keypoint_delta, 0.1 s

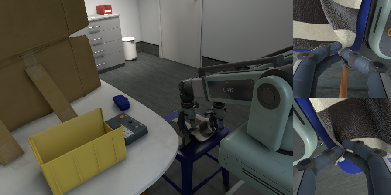R 316 729 927, 0 100 0, -26 0 97, 0, tips 0 -8 143, 12 8 145, -12 8 145. L 143 656 833, 0 100 0, 63 0 -78, 0, tips 0 7 143, 12 -9 146, -12 -9 146. Camera 1210, -4 48 88, 100 8 0

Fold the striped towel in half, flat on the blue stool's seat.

R513487498502499498499500498t500508496i500492497m500492497 L515515477500499500500499500t500492496i500507497m500507497
